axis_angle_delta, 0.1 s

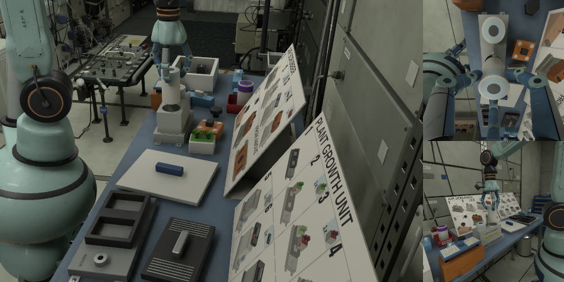R 276 -67 198, 0 -1 -100, 40 -92 1, 46, tips 0 -31 146, 27 15 146, -26 15 146. Base. Camera -132 -975 573, 45 74 -51, 87 -50 3

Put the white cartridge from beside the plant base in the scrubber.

position: 0.0 0.0 -0.5; rotation: 0.99 -0.09 -0.05 0.3; gripper: 3.1; thumb: 0.0 1.7 -0.6; index: -2.2 -1.3 -1.0; middle: 2.2 -1.3 -1.0
base: 0.0 0.0 0.0
